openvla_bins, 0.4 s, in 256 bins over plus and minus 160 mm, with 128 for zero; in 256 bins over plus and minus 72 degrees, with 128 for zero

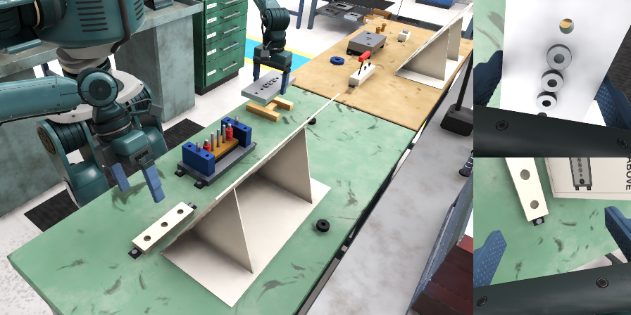R -188 62 699, 23 87 44, 76 12 -64, 104. L 106 -231 1153, -4 77 63, -82 -39 43, 90. Base. Camera 644, 5 -77 -63

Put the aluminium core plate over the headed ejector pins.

128 128 128 128 128 128 241 122 127 112 128 128 128 176 128 128 128
